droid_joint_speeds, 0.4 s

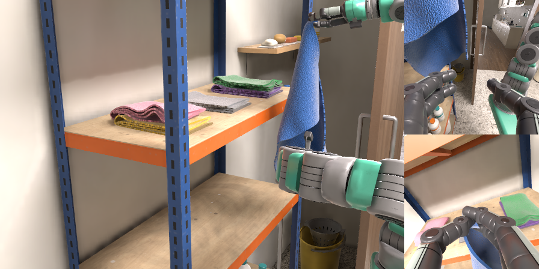R joints -48 -8 -4 17 130 -26 -35, 381 -169 1642, 98 -13 -17, -18 -94 -31, 0, tips 0 -1 143, 12 -5 143, -12 5 147. L joints 0 -4 30 29 16 25 0, 332 1 1260, -15 -95 -28, -99 15 0, 44, tips 0 31 145, 12 -30 147, -12 -30 147. Camera 246 1157 1671, 33 -90 -28, -94 -34 -1

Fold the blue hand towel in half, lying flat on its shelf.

[0.00, 0.00, 0.00, 0.00, 0.00, 0.00, 0.00, 1.00, 0.000, 0.000, 0.000, 0.000, 0.000, 0.000, 0.000, 0.000, 0.000, 0.00, 0.00, 0.00, 0.00, 0.00, 0.00, 0.00, 0.65, 0.000, 0.000, 0.000, 0.000, 0.000, 0.000, 0.000, 0.000, 0.000]
